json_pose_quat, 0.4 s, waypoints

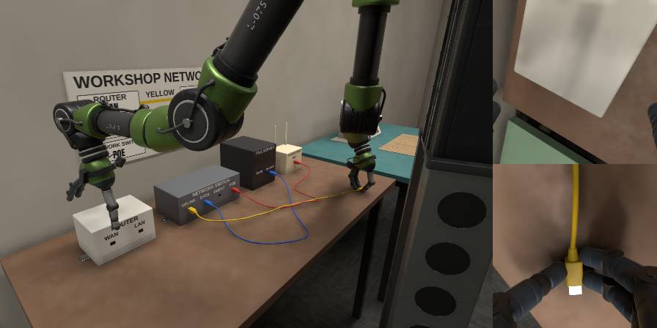R 68 -529 17, 0 -6 -100, 83 -56 3, 11, tips 0 -15 145, 12 13 146, -12 13 146. L 639 222 150, 34 0 -94, -94 0 -34, 126, tips 0 75 145, 12 -74 147, -12 -74 147. Base. Camera 5 640 514, 41 -84 -35, -90 -44 0
{"right": {"position": [0.068, -0.529, 0.017], "rotation": [0.025, 0.882, 0.470, -0.014], "gripper": 0.011, "thumb": [0.000, -0.015, 0.145], "index": [0.012, 0.013, 0.146], "middle": [-0.012, 0.013, 0.146]}, "left": {"position": [0.639, 0.222, 0.150], "rotation": [0.122, -0.697, 0.696, -0.123], "gripper": 0.126, "thumb": [0.000, 0.075, 0.145], "index": [0.012, -0.074, 0.147], "middle": [-0.012, -0.074, 0.147]}, "base": [0.000, 0.000, 0.000]}

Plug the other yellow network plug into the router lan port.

{"right": {"position": [0.069, -0.529, 0.020], "rotation": [0.026, 0.882, 0.470, -0.013], "gripper": 0.000, "thumb": [0.000, -0.007, 0.142], "index": [0.012, 0.006, 0.144], "middle": [-0.012, 0.006, 0.144]}, "left": {"rotation": [0.121, -0.697, 0.696, -0.123]}}
